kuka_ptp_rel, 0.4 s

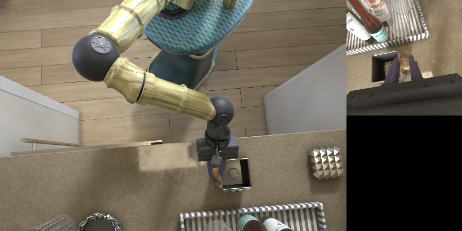R joints -7 62 77 118 60 -62 95, 406 466 1118, 49 50 -71, 71 -70 0, 22. Torso joints 805. Camera 452 336 1916, -11 -10 -99, -65 76 0

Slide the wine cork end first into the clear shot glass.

PTP_REL {A1 -10.47, A2 2.18, A3 -2.50, A4 -5.85, A5 -0.10, A6 -3.47, A7 2.65}
GRIP(14.6)
